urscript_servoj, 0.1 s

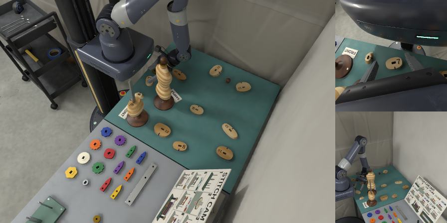R joints -21 56 113 -10 56 -3, 224 31 59, -60 -38 -71, -54 84 0, 78. Torso joints 590. Base. Camera 727 -592 986, -28 44 -85, 84 55 1
servoj([-0.3684, 0.9805, 1.9746, -0.1681, 0.9705, -0.0462])
rq_move(75)
set_torso([0.590])
set_base([0.000, 0.000, 0.0000])

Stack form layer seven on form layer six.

servoj([-0.3712, 1.0010, 1.9658, -0.1696, 0.9584, -0.0391])
set_base([0.000, 0.000, -0.0001])
